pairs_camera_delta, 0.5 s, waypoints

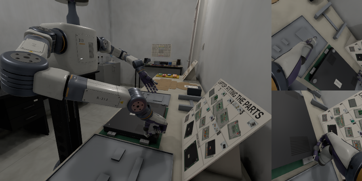R 79 199 585, 0 95 31, 85 -16 49, 8, tips 18 31 107, 18 63 108, 7 45 70, -10 41 63, -22 40 56. L 98 -30 1003, 0 74 -67, -68 -49 -54, 30, tips 56 -104 74, 27 -143 97, 4 -154 102, -18 -145 97, -40 -123 85. Base. Camera 380, 3 -95 -30

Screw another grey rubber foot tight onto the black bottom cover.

R: position x=+1 y=+0 z=+2 rotation rx=+0.0 ry=+0.0 rz=+0.1 grip=+6 thumb thumb_x=-3 thumb_y=-4 thumb_z=-1 index index_x=+3 index_y=+4 index_z=+0 middle middle_x=+0 middle_y=+0 middle_z=+0 ring ring_x=+0 ring_y=+0 ring_z=-1 little little_x=+0 little_y=+0 little_z=-1 | L: position x=+0 y=+0 z=+0 grip=-1 thumb thumb_x=+1 thumb_y=+0 thumb_z=+0 index index_x=+0 index_y=+0 index_z=+0 middle middle_x=+0 middle_y=+1 middle_z=+1 ring ring_x=+0 ring_y=+0 ring_z=+0 little little_x=+0 little_y=+0 little_z=+0 | base forward=+0 left=+0 turn_left=+0.0
